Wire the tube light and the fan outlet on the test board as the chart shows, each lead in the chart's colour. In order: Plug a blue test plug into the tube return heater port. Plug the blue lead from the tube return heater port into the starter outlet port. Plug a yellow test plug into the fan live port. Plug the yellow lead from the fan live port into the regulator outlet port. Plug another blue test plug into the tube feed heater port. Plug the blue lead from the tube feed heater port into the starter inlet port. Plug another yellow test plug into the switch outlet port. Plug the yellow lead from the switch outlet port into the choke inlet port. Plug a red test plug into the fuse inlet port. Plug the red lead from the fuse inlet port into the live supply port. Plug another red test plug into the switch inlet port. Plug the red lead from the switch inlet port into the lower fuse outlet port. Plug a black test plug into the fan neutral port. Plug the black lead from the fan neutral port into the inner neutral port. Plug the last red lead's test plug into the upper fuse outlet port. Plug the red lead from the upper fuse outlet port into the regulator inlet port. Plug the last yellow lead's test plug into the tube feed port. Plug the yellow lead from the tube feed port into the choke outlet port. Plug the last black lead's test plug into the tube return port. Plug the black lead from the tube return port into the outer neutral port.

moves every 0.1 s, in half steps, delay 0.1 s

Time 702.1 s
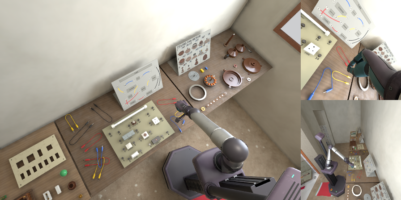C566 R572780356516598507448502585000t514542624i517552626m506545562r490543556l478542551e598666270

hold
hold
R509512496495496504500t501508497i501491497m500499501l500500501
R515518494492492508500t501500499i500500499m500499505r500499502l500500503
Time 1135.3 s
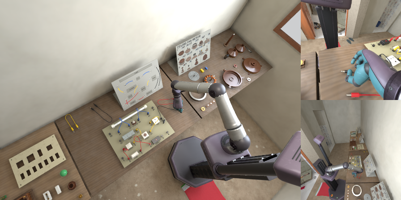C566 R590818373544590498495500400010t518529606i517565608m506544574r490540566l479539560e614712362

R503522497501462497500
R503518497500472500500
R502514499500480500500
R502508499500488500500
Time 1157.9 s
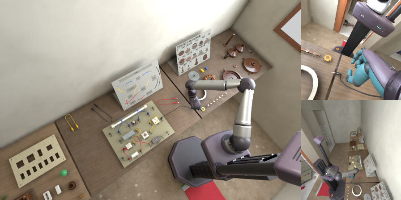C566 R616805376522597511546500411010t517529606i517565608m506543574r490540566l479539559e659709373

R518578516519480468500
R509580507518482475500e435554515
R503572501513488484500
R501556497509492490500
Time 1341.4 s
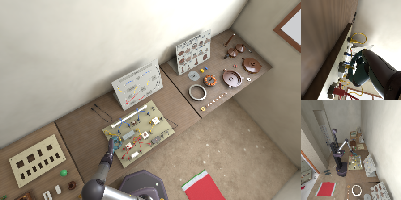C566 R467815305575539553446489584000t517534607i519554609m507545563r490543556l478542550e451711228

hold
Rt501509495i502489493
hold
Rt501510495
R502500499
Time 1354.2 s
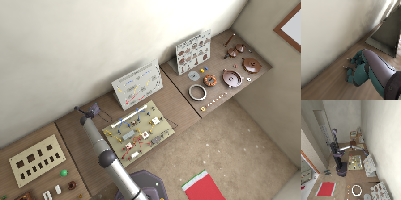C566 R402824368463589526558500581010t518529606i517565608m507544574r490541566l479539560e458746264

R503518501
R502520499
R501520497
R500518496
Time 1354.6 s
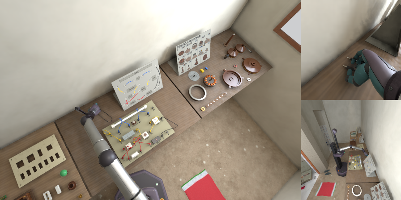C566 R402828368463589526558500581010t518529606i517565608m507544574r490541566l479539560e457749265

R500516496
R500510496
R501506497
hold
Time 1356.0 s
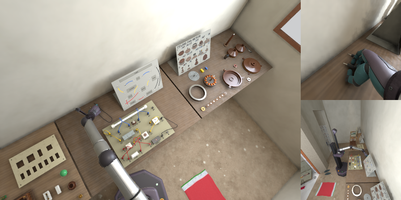C566 R402831368463589526558500581010t518529606i517565608m507544574r490541566l479539560e457751265

hold
hold
Rt500504500i501495500
hold
Ri501495500
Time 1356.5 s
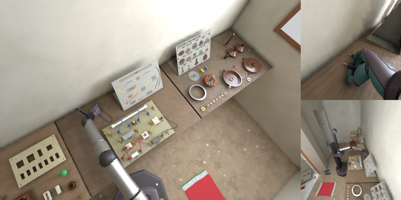C566 R402831368463589526558500581008t518530606i518563608m507544574r490541566l479539560e457751265

Ri500495500
Rt499502500i500495500
Rt499498500i500495500
Rt500499500i500499500
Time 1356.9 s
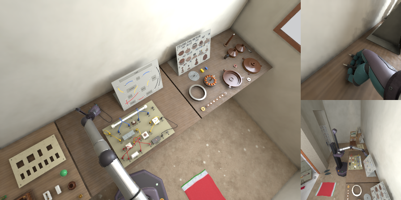C566 R402831368463589526558500581002t518533606i518557608m507544574r490541566l479539560e457751265

Rt500502499i500498499m500500499r500500499l500500499
Rt501504498i501498498m500500497r500500497l501500497
hold
Rt500504499i501496499m500500497r500500497
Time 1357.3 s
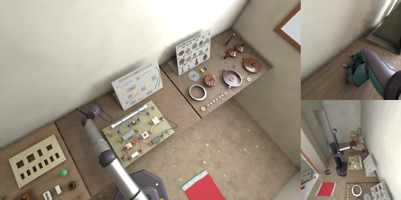C566 R402831368463589526558500581001t518534605i519557607m507544573r490541564l479539558e457751265

Rm500500497r500500497l501500497
Rt499502500i500496499m500500497
Rt500503499m500500497r500500497
Rm500500497r500501497l500501498
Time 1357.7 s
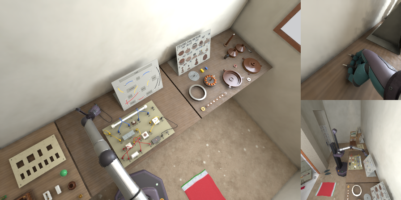C566 R402831368463589526558500581001t518534606i519556608m507544569r490540561l480539555e457751265

hold
R502498499m500500497
R504496498
R503492497m500501498r499501499l500501499
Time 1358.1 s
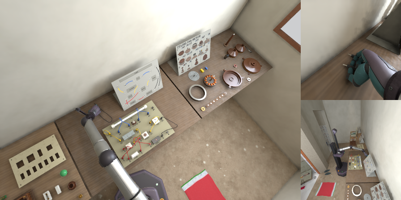C566 R402831368463589526558500581001t518534606i519556608m507544565r490541558l479540553e457751265

R503486497t500502499
R504480498t500501500i500498499m500500501r500501500l500501500
R504476498m500500502r500500501l500500501
R504476498t500501499m500500503r500500502l500500502
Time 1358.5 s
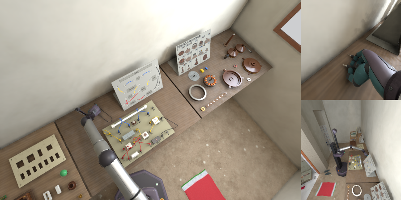C566 R402829368463589526558500581001t518534606i518556608m507544565r490542558l479541552e457750265

R502480499l500499502
hold
R502494499500502500500
hold
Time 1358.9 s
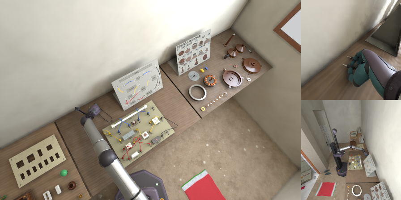C566 R402826368463589526558500581001t518534606i518557608m507544567r490542560l478540555e458748265

hold
hold
R504492498t500503499i501495497
R504486498t500505498i501494496m500500498r500500498l500501498
R504482498m500500497r500501497l501501498
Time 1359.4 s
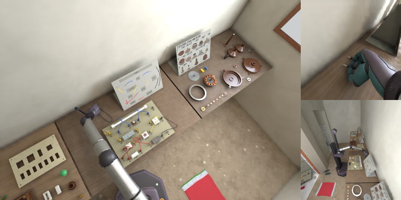C566 R402826368463589527559500581001t518534606i519556608m507544567r490542560l478540555e458747265

R503480497t501506498i501493497l501501498
R503482497m500500498r500501498l500501498
R501484497m500501498
R502490499
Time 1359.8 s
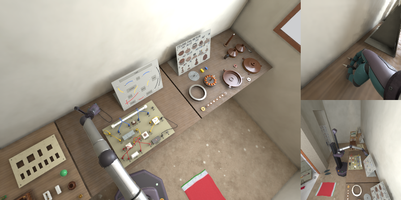C566 R402824367463589527559500581001t518534606i519556608m507544564r490543557l479541552e458746265

R502494499
hold
hold
R504492498
R504482498e497488499
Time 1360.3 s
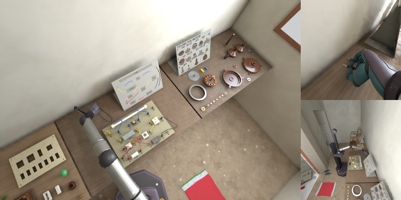C566 R402823368463589527559500581001t518534606i519555608m507545563r490543556l478542551e458745264

R504464498e497470499
R501446497e498454501
R501432497e501444502
R501430497e503442501
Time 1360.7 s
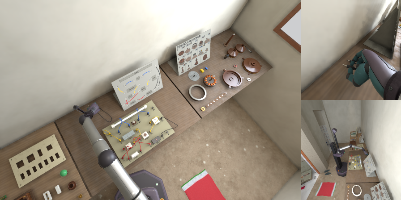C566 R402817367463589527559500581001t518534606i519555608m507545563r490543556l478542551e458738264

R504436498e501446502
R504442498e501450502
R504446498e500452500
R502448499e498454501
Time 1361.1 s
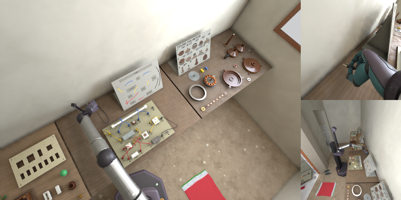C566 R402806367463589527559500581001t518534606i519555608m507545563r490543556l478542551e458728264

R502458499e496460502
R502474499
R504488498
hold
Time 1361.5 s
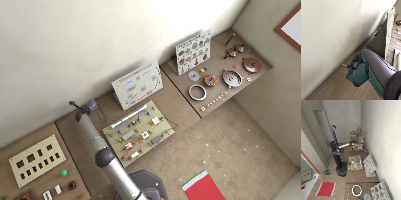C566 R402800368463589527559500581001t518534606i519555608m507545563r490543556l478542551e458723264

hold
hold
hold
hold
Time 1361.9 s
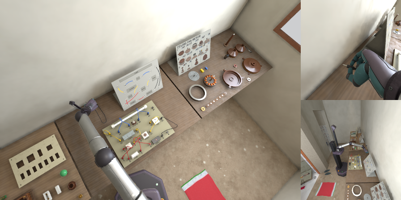C566 R402800368463589527559500581001t518534606i519555608m507545563r490543556l478542551e458723264

R504482498501502502500
R508464499502506504500
R513440499503512507500
R514420498502516510500
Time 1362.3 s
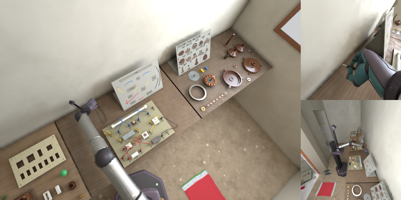C566 R403796368462588528561500579001t518534606i519555608m507545563r490543556l478542551e458720264

R519404498505518511500
R519394498506518513500
R523388497508518514500e511436474
R522386495511516515500
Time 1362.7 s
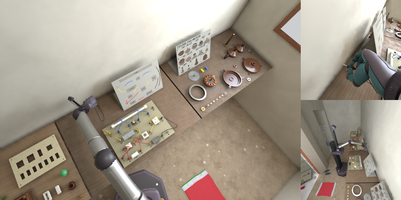C566 R405779368460585535569503573001t518534606i519555608m507545563r490543556l478542551e460709261

R522384495513516514500
R522382495514514513500
R524382494518510512500
R525382493522508510500e512436458
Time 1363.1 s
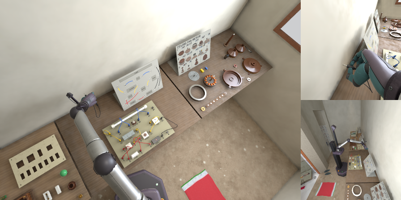C566 R408760368456578545574503567001t518534606i519555608m507545563r490543556l478542551e463698255

R525382492525504509500
R524382490527502508500
R525384487530498504500e504446444
R525386483534498503500
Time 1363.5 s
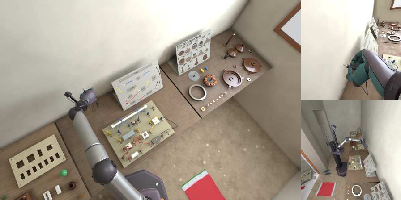C566 R412740367454568557575496566001t518534606i519555608m507545563r490543556l478542551e465687247

R528388479537500499500
R528388475540500496500
R530394474541502493500
R530404470541502489500t501507497i501493496r500500499
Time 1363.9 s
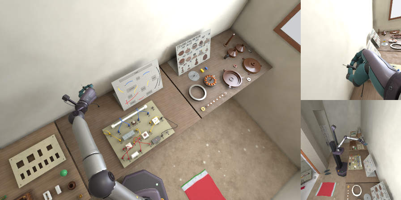C566 R416722364455555570575480564001t518534606i519555608m507545563r490543556l478542551e464680235

R531416465541504485500t501506497i501494496e469490428
R531424461540504483500t501508497i501493496
R532432458539506479500t501507497
R531434456538504477500t501508496i502492495
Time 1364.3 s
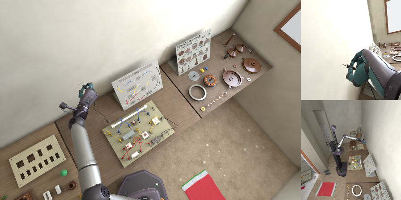C566 R421708358461542582573460555001t518535606i519555608m507545563r490543556l478542551e459678223

R533438455537504475500t501509495i502491494
R534440453535504474500t501511494i502489493
R535442450534502472500t501512494i502488492
R534446448532502469500t501513493i501487491
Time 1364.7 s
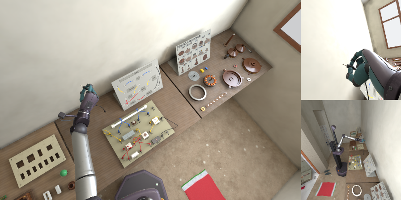C566 R426698351468530590566439544001t518535606i522555608m507545563r490543556l478542551e458677214

R536450447530498468500e501490452
R536450447530496468500i501487491
R538452447527494467500t502513493
R537456445527492467500t502509496i501490494
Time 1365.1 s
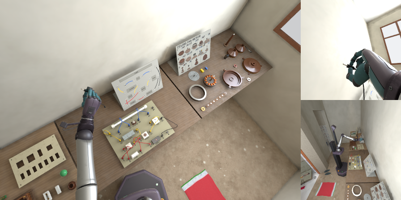C566 R432689343471520594552421533000t518535606i519555608m507545563r490543556l478542551e459674206

R539458444524490466500t502510495
R540458441524490466500t502509496i501491494
R541458439524488466500t502511494i497489493
R540460437524488466500t503513493i497488492
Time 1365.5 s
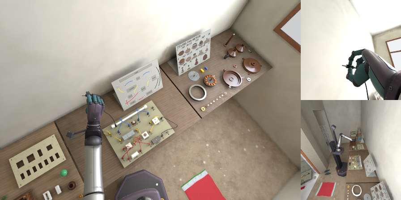C566 R438682333469513594533409523000t518535606i521555608m507545563r490543556l478542551e467669200

R539466438523486468500t503514492
R535470439522486469500e568466475
R533476445519486472500t501514493
R530480452516486476500
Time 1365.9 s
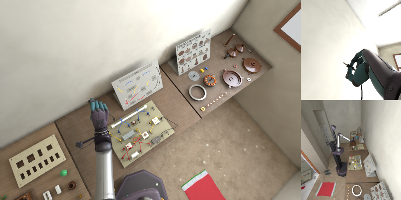C566 R443677323464507593514402513000t520535606i519555608m507545563r490543556l478542551e478663196

R527484460514488481500
R523486468511490485500
R518492477508492488500t500511494i502489493
R513494484505494491500t500507497i501493496
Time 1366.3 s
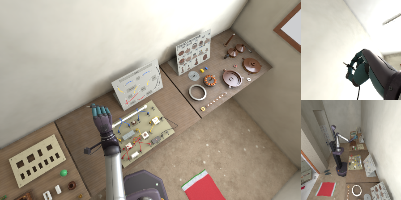C566 R446675317459505591503400507000t519535606i519555608m507545563r490543556l478542551e488659195

R509498492t500505498i501494497
hold
R506498498500498500500
hold
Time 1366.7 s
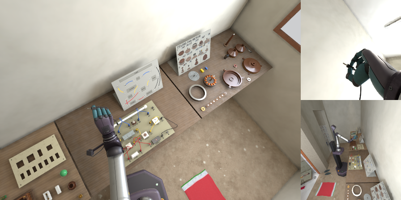C566 R447674316458505591501400506001t519535607i519555608m507545563r490543556l478542551e491659195

hold
hold
hold
hold
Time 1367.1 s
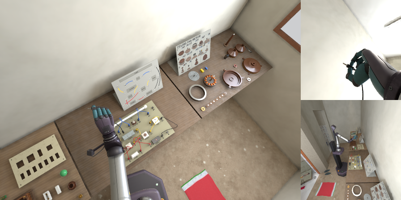C566 R447674316457505590501400506001t519535607i519555608m507545563r490543556l478542551e492658195

hold
hold
hold
hold
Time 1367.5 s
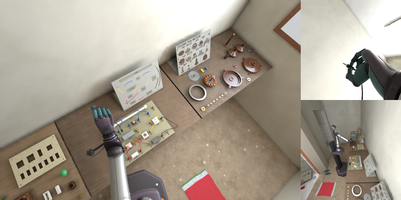C566 R447674316457505590501400506001t519535607i519555608m507545563r490543556l478542551e492658195

hold
hold
hold
hold
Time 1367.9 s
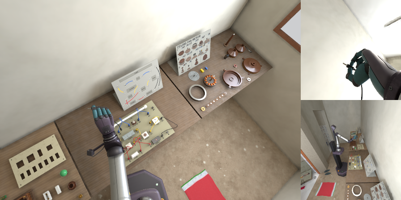C566 R447674316457505590501400506001t519535607i519555608m507545563r490543556l478542551e492658195

hold
hold
hold
hold
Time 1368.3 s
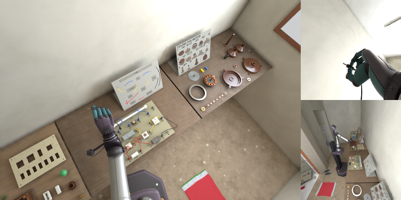C566 R447674316457505590501400506001t519535607i519555608m507545563r490543556l478542551e492658195

hold
hold
hold
hold
